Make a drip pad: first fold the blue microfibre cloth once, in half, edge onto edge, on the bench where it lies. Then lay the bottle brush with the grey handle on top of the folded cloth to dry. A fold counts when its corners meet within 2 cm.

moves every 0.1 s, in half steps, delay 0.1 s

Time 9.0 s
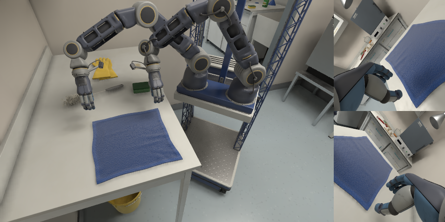C542 R421622400502600496531496405045t513510605i517568605m504568605r490568602e477549461 L487625415501600496467504594036t513483604i517435605m504432605r490433602e549536444

Rt500503500i500497500m500498500 Le500504469
R500514492500498500500t500497500i500502500r500499500 L501514504
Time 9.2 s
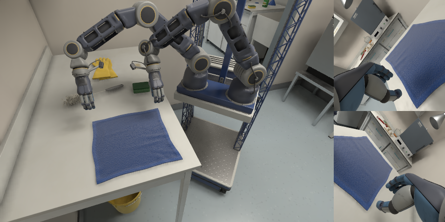C542 R421622400502600496531496405034t513518604i517563605m504566605r490568602e477549461 L488625415501600496467504594038t513485604i517435605m504433605r490433602e549536440

R496544471500496500500m500501500 L500542508e478518487
R497570465500496500500m500501500 L498564508
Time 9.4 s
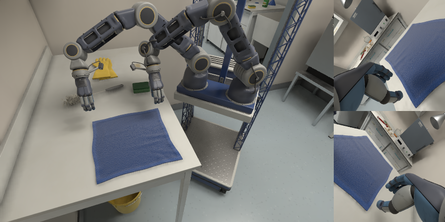C542 R421624398502600496532496405038t513515604i517565605m504566605r490568602e476550460 L487628416501600496467504594042t513488604i517433605m504434605r490433602e549537438

R500580480 L501570504
R501576494 L501564504
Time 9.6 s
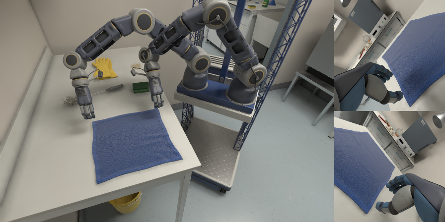C542 R420633394502600497533496406041t513513604i517567605m504567605r490568602e473555457 L487636416501600496467504594042t513488604i517433605m504434605r490433602e545540437

R502566500 L502552502
R502544500 L502534500
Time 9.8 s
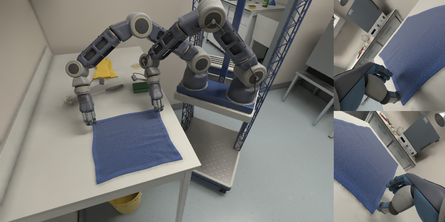C542 R420641394502600496533496406041t513512604i517567605m504567605r490567602e470559457 L487642417501600496467504594042t513488604i517433605m504434605r490433602e542543437

R502518500 L504514501
hold
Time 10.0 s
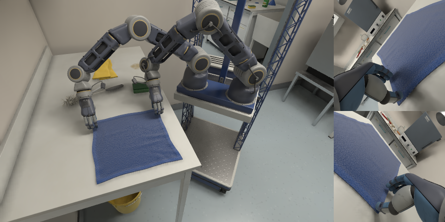C542 R420646394502600496533496406041t513512604i517567605m504567605r490567602e469562456 L487646416501600496467504594042t513488604i517433605m504434605r490433602e540545437

hold
hold
hold
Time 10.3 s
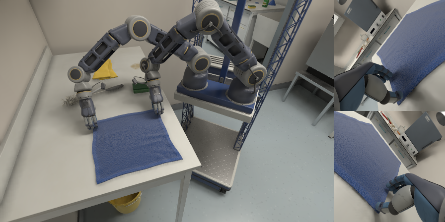C542 R420646394502600496533496406042t513512604i517567605m504567605r490567602e469562456 L487646417501600496467504594042t513488604i517433605m504434605r490433602e540545437

hold
R504494503 L502496502
hold
L502496502
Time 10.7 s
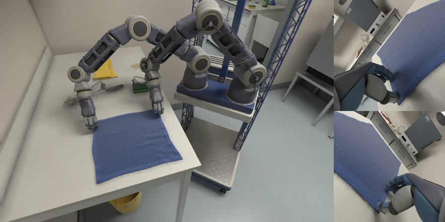C542 R420645394502600496533496406042t513512604i517567605m504567605r490567602e469562457 L487646417501600496467504594042t513488604i517433605m504434605r490433602e540545437

hold
hold
R502498502 L504498501
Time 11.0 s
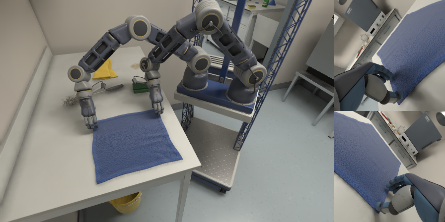C542 R420645394502600496533496406042t513512604i517567605m504567605r490567602e469561457 L487645417501600496467504594042t513488604i517433605m504434605r490433602e540545437

R503500505 L506502501
R505504507500500502500 L505506503
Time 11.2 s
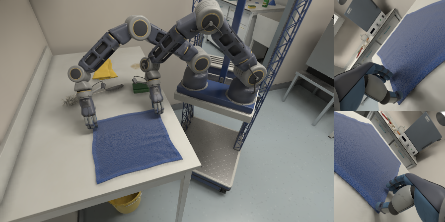C542 R420645394502600496533496406042t513512604i517567605m504567605r490567602e469561457 L487645417501600496467504594042t513488604i517433605m504434605r490433602e540545437

R505506507 L505508503
R503508505 L504508501
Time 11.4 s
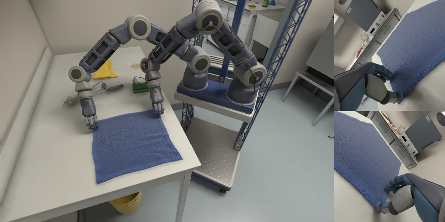C542 R421646395501600496533496406042t513512604i517567605m504567605r490567602e469561457 L488646417501600496467504594042t513488604i517433605m504434605r490433602e540545437

R502510502 L502508500
R502510500 L502510500
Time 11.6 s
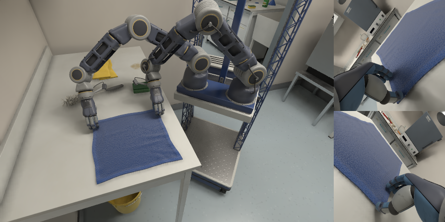C542 R421647395501600496533496406042t513512604i517567605m504567605r490567602e469561457 L488647417501600496467504594042t513488604i517433605m504434605r490433602e539545437

R502508500 L502510500
R502508500 L502510500
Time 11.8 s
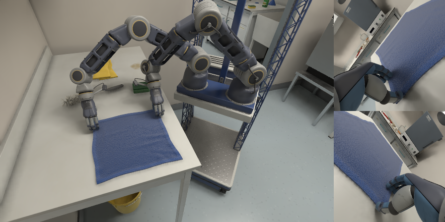C542 R421649395501600496533496406042t513512604i517567605m504567605r490567602e468562457 L488649417501600496467504594042t513488604i517433605m504434605r490433602e539546437

R502498500 L502498500
Rt499499500
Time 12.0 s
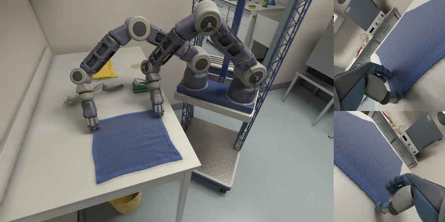C542 R420649395501600496533496406042t513512604i517567605m504567605r490567602e468562457 L488649417501600496467504594042t512488604i517433605m504434605r490433602e538546437

hold
hold
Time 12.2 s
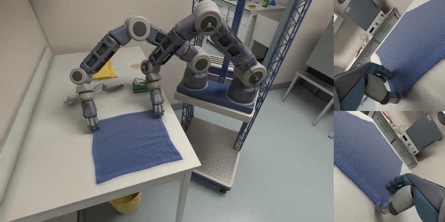C542 R421649395501600496533496406042t513512604i517567605m504567605r490567602e468562457 L488648417501600496467504594042t512488604i517433605m504434605r490433602e539546437

hold
R502498502
Lt500500501
R504502503 L504502503
R504504501t499505500i500495500m500495500r500495500 L504504503t500495500i500505500m500505500r500505500
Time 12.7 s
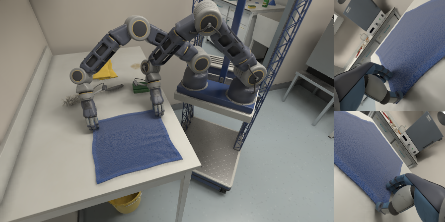C542 R421649395501600496533496406042t513512604i517567605m504567605r490567602e468562457 L488648417501600496467504594042t512488605i517433605m504434605r490433602e539546437

R502504500t500505500 L502506500
Ri500495500r500495500 L502504500t500495500i500505500m500505500r500505500
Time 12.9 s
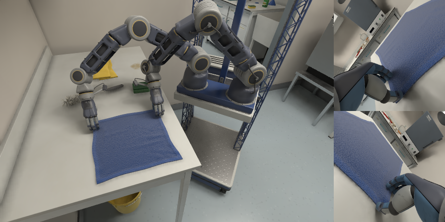C542 R421649395501600496533496406039t512513604i517565605m504565605r490565602e468562457 L488648417501600496467504594039t513487605i517435605m504436605r490435602e539546437

Rt500504500i500495500m500495500r500495500 Lt500495500i500505500m500505500r500505500
Rt500504500i500495500r500495500 Li500505500m500505500r500505500
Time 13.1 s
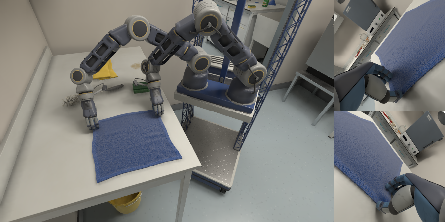C542 R420649395501600496533496406035t512515604i517562605m504562605r490562602e468562457 L488648417501600497467503594034t512485605i517438605m504439605r490438602e539546437

Ri500495500m500495500r500495500 Lt500495500i500505500m500505500r500505500
Rt500499500i500495500m500495500r500495500 Lt500495500i500505500m500505500r500505500
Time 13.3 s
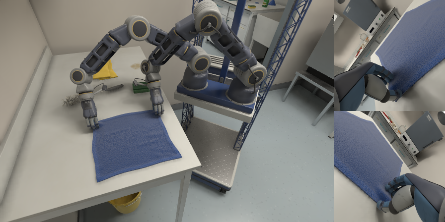C542 R420649395501600496533496406030t512516604i517559605m504559605r490559602e468562457 L488648417501600497467503594030t512484605i517441605m504442605r490441602e539546437

R504502503i500494500r500495500 L504504501t500494500i500506500m500505500r500505500
Ri500494500m500496500r500495500 Lt500494500i500506500m500505500r500505500
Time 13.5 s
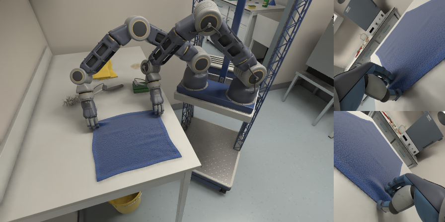C542 R421649395501600496533496406028t512516604i517557606m504556605r490556602e468562457 L488648417501600497467503594026t512482605i517444606m504444605r490444602e539546437

Ri500494500m500496500r500495500 Lt500493500i500506500m500505500r500505500
R502504502i500494499m500496500r500495500 Lt500493500i500506500m500505500r500505500
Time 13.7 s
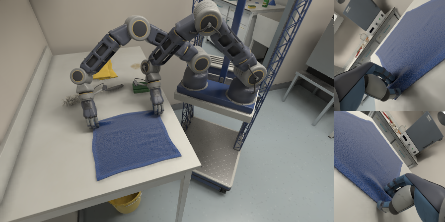C542 R421649395501600496533496406025t512516604i517553606m504554605r490553602e468562457 L488648417501600497467503594020t512480605i517447606m504448605r490447602e539546437

Ri500493499m500496500r500495500 Lt500493500i500506500m500505500r500505500
Rm500496500r500495500 Lt500493500i500507500m500505500r500505500
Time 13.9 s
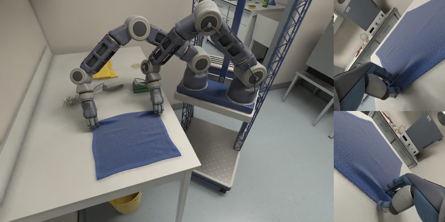C542 R421649395501600496533496406022t512516604i517550605m504552605r490550602e468562457 L488648417501600497467504594013t512476605i517451606m504450605r490450602e539546437

Ri500495500m500496500r500495500 Lt500493499i500507499m500505500r500505500
Ri500496500m500496500r500494500 Lt500492499i500508498m500505500r500505500
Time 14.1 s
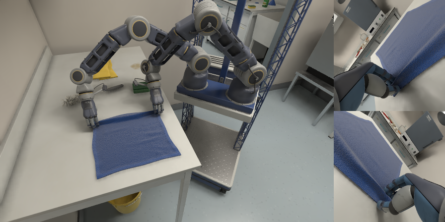C542 R421649395501600496533496406019t512516604i517547605m504549605r490547602e468562457 L488648417501600496467504594007t513473605i517454606m504453605r490453602e539546437

Ri500495500m500496500r500494500 Lt500492499i500507498m500505500r500505500
Ri500495499m500496500r500494500 Lt500497499m500506499r500505500
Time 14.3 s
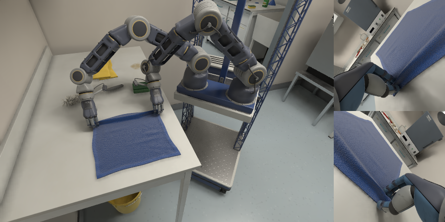C542 R421649395501600496533496406017t512516604i518545605m504546605r490543603e468562457 L488648417501600496467504594005t513473605i518456606m504455606r490456602e539546437

Ri500494499m500496501 Li500502499m500507499r500505500
Rm500496501 Lt501488497i499506498m500504498
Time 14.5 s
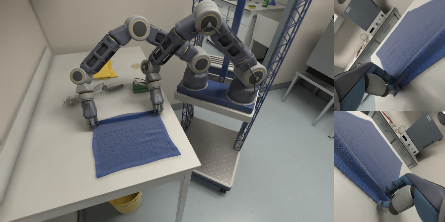C542 R421649395501600496533496406014t512516604i518542605m504544605r490540603e468562457 L488648417501600496467504594004t513473606i518457606m504457606r490459603e539546437

R502502502m500496500 Lt502475491i499512495m500505496
Rt501505500i500501500m500501500 Lt504465484i498518491m501508494
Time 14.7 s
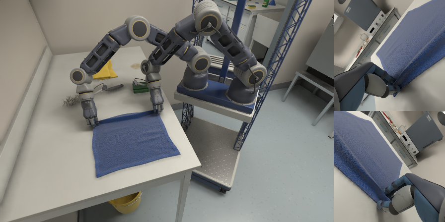C542 R421649395501600496533496406012t512516604i518540605m504541605r490539603e468562457 L488648417501600496467504594003t513473606i518457606m503458606r490461603e539546437

R502504502t501517498i499495498m500498499 Lt504464482i497519490m501509494
Rt503527493i499489495m500495497 L504502501m500510495
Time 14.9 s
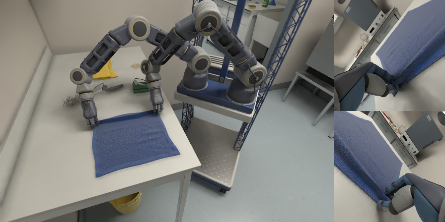C542 R421649395501600496533496406010t512517604i518540605m504540605r490539603e468562457 L488649417501600496467504594000t513470605i519457606m505457605r490462602e539546437

Rt503532487i498483491m501491495
Rt504529488m501491496 L504504501
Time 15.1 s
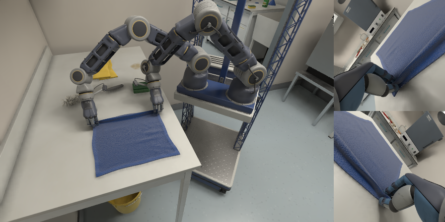C542 R421649395501600496533496406002t512524604i516539604m503539604r490539603e468562457 L488648417501600496467504594000t512470605i519457606m503458605r490462602e539546437

Rt504529487i499482490
Rt504530487m502492496
Rt503531487m502492496
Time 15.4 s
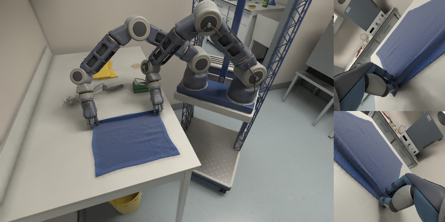C542 R421649395501600496533496406001t513525604i517539604m503537604r490538603e468562457 L488649417501600496467504594000t512469605i519457606m501458605r490462602e539546437

hold
R504500501 L504500499
R505482497498500500500 L505482495498500498500
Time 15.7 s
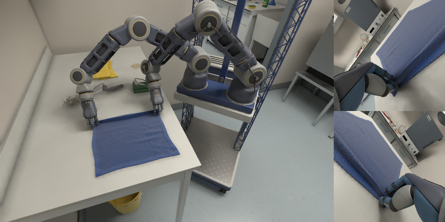C542 R421649395501600496533496406001t513525604i518539605m503538604r490539603e468562457 L488649417501600496467504594000t512469605i519457606m501458605r490462602e539546437

R505462493496500497500 L506462491496500497500
R507444487495500497500t503531486 L507446487496500499500
